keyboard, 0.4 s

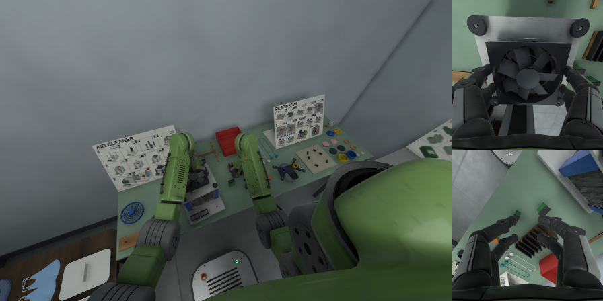R 80 717 403, 0 100 0, -92 0 40, 35, tips 18 -26 147, 18 25 146, -18 25 146, -18 -25 146. L -163 691 382, 0 100 1, 90 -1 43, 113, tips 18 65 148, 18 -64 147, -18 -64 147, -18 65 147. Base. Head -21 52. Camera 886, 0 79 62, 100 0 0

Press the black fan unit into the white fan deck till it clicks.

R> x1 L> f3 x15
